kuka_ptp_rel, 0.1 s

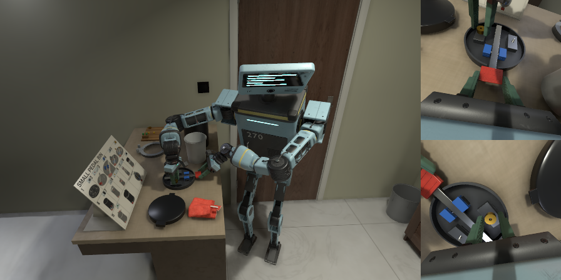R joints 85 59 -65 101 -102 95 118, 488 -356 929, 0 0 -100, 98 18 0, 31. L joints 91 -12 -100 96 25 -62 69, 365 -271 917, 45 -62 -64, -81 -58 0, 49. Torso joints 453. Base. Camera 1295 359 1773, -75 -44 -50, -49 87 -5

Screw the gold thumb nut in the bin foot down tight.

R: PTP_REL {A1 0.20, A2 0.20, A3 -0.32, A4 0.23, A5 0.13, A6 -0.27, A7 -12.61}
L: GRIP(39.3)
